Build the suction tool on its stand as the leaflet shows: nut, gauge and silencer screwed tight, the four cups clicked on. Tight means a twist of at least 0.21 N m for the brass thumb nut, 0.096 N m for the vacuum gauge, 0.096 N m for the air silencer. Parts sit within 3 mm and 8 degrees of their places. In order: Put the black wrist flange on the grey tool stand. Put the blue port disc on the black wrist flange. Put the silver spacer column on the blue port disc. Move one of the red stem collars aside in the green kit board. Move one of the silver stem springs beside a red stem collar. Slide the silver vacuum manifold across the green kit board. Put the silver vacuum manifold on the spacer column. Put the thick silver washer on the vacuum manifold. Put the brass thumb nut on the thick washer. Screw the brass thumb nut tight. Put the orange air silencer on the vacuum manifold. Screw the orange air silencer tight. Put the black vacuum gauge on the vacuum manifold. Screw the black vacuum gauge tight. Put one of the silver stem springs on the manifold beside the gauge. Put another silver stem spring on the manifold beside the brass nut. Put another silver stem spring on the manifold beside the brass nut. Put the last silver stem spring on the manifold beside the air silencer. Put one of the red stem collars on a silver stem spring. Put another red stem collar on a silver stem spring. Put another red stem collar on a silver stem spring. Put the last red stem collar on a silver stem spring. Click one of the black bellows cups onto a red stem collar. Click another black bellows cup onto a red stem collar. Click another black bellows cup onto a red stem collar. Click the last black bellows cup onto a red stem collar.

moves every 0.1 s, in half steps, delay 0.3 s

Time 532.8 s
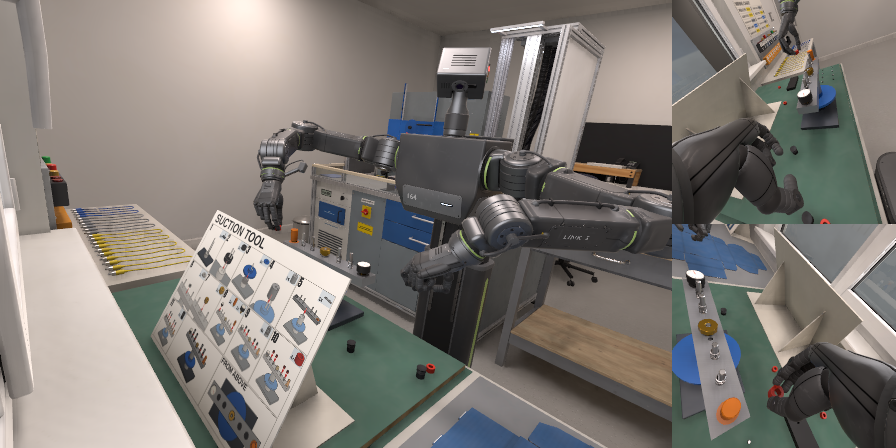C516 R466564475519598510481513403013t514525605i520551606m506551605r492535552l482533547e472509566 L547572404505596526598501478017t514481590i514440592m505463562r492466555l482467550e641529395

R539514502
R518516501
Rt500504499i500498499
R504504501
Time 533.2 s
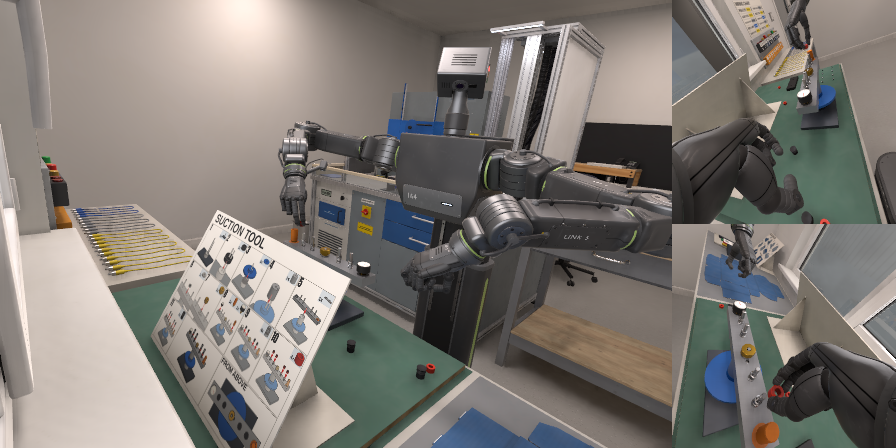C516 R480561475516599502496502400013t514525605i520551606m506551605r492535552l482533547e474510572 L548572404505596526598501478017t514481590i514440592m505463562r492466555l482467550e641528395

R501500502498500499500
R501500502
hold
hold
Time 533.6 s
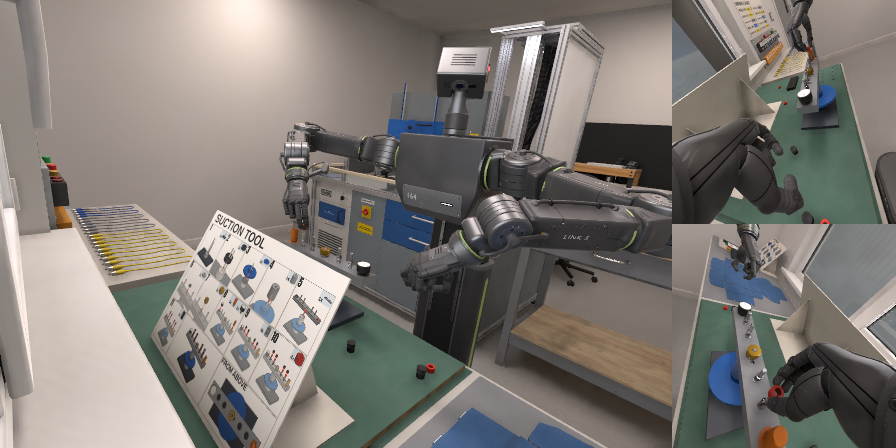C516 R482563474516599501499501400013t514526605i520551606m506551605r492535552l482533547e473511572 L547572404505596526598501478017t514481590i514440592m505463562r492466555l482467550e641528395

R501502502501500498500
R499506502
R499508502
R500508500501500498500
R500508500
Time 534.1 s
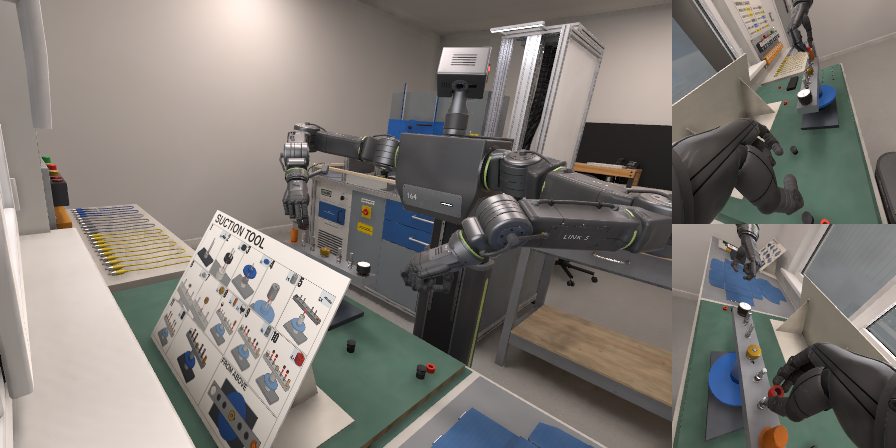C516 R482563475517599500498500400013t514526605i520551606m506551605r492535552l482533547e474511572 L547572404505596526598501478017t514481590i514440592m505463562r492466555l482467550e641528395

R500508500
hold
R501506502t499503499
R501506502
